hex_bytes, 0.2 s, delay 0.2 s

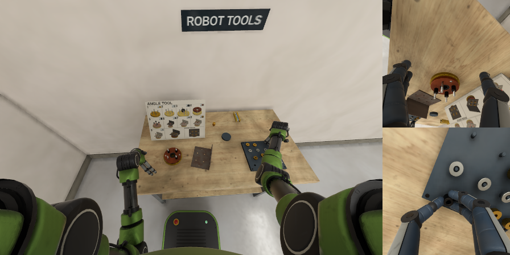R 574 811 503, 0 100 0, -81 0 -58, 7, tips 0 -12 144, 12 13 147, -12 13 146. L -262 749 318, 22 97 13, -50 0 86, 126, tips 0 75 145, 12 -74 147, -12 -74 147. Base. Head 0 52. Camera 846, 0 79 62, 100 0 0

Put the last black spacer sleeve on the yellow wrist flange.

7F4811703800800800FFF800800800800800800800800800800800800800800800000800800800800800800800800800800800800800800
